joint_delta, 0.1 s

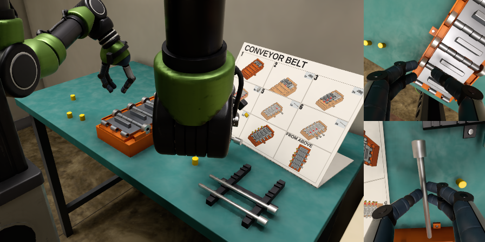R joints -35 1 88 -27 -57 -137, 476 0 917, 2 0 -100, -100 0 -2, 4, tips 0 -10 144, 12 10 147, -12 10 146. L joints 28 -15 118 35 -97 91, 374 322 995, 6 14 -99, 44 -89 -10, 21, tips 0 20 145, 12 -19 146, -12 -19 146. Torso joints 812. Base. Camera -155 -415 1379, 65 57 -50, 66 -75 0

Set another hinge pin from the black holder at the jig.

R471551436490490532496t500519489i500482491m500483492 L500499500501500500499t500499500i500500500m500501500 B500500500
